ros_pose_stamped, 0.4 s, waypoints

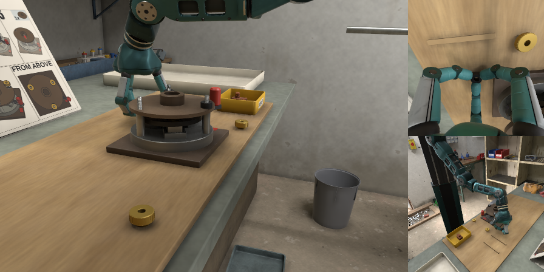R 572 204 28, 0 0 -100, -96 29 0, 16, tips 0 -16 136, 15 8 136, -13 8 135. Base. Camera 21 681 237, 58 -74 -34, -78 -62 2
pose: {position: {x: 0.5725, y: 0.2036, z: 0.0279}, orientation: {x: -0.596, y: 0.803, z: -0.001, w: 0.001}}
gripper: {position: 0.0157}
thumb: {thumb_x: 0.0000, thumb_y: -0.0161, thumb_z: 0.1357}
index: {index_x: 0.0146, index_y: 0.0084, index_z: 0.1355}
middle: {middle_x: -0.0134, middle_y: 0.0078, middle_z: 0.1355}
base: {forward: 0.0000, left: 0.0000, turn_left: 0.000}

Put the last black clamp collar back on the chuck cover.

pose: {position: {x: 0.5583, y: 0.2170, z: 0.1037}, orientation: {x: -0.591, y: 0.807, z: 0.002, w: 0.000}}
gripper: {position: 0.0012}
thumb: {thumb_x: 0.0000, thumb_y: -0.0112, thumb_z: 0.1332}
index: {index_x: 0.0067, index_y: 0.0038, index_z: 0.1302}
middle: {middle_x: -0.0062, middle_y: 0.0032, middle_z: 0.1302}
